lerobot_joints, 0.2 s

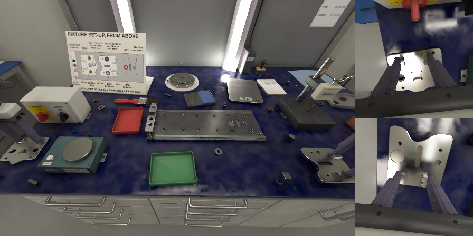R joints 114 88 -122 94 -90 83 -84, 378 -542 43, 0 0 -100, 100 -1 0, 57. L joints 97 65 -113 60 101 -77 -5, 484 573 25, 0 0 -100, 4 -100 0, 58. Torso joints 375. Base. Head 0 46. Camera 151 -1 485, 70 0 -72, 0 -100 0
{"right_j1.pos": 114.1, "right_j2.pos": 88.0, "right_j3.pos": -121.6, "right_j4.pos": 93.9, "right_j5.pos": -89.9, "right_j6.pos": 82.6, "right_j7.pos": -83.8, "right_grip.pos": 44, "left_j1.pos": 96.6, "left_j2.pos": 65.3, "left_j3.pos": -112.9, "left_j4.pos": 59.6, "left_j5.pos": 101.1, "left_j6.pos": -76.9, "left_j7.pos": -5.4, "left_grip.pos": 45, "t1.pos": 374.6, "forward.pos": 0.0, "left.pos": 0.0, "turn_left.pos": 0.0, "pan.pos": -0.1, "tilt.pos": 45.7}

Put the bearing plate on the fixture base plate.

{"right_j1.pos": 116.5, "right_j2.pos": 88.4, "right_j3.pos": -117.8, "right_j4.pos": 94.7, "right_j5.pos": -89.3, "right_j6.pos": 88.6, "right_j7.pos": -83.2, "right_grip.pos": 37, "left_j1.pos": 96.4, "left_j2.pos": 65.2, "left_j3.pos": -112.9, "left_j4.pos": 59.4, "left_j5.pos": 101.3, "left_j6.pos": -76.7, "left_j7.pos": -5.6, "left_grip.pos": 37, "t1.pos": 374.8, "forward.pos": 0.0, "left.pos": 0.0, "turn_left.pos": 0.0, "pan.pos": -0.1, "tilt.pos": 45.7}
